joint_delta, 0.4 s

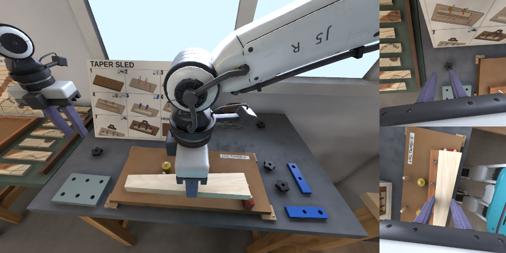R joints 131 8 -113 112 -55 64 -3, 322 3 105, 1 -1 -100, -100 -1 -1, 46. L joints 121 61 -117 93 104 -90 31, 469 380 114, 0 0 -100, 5 -100 0, 35. Torso joints 325. Base. Camera 153 3 440, 74 2 -67, 3 -100 0

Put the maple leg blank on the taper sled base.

R483488486510477473518490 L500500500501499501502500
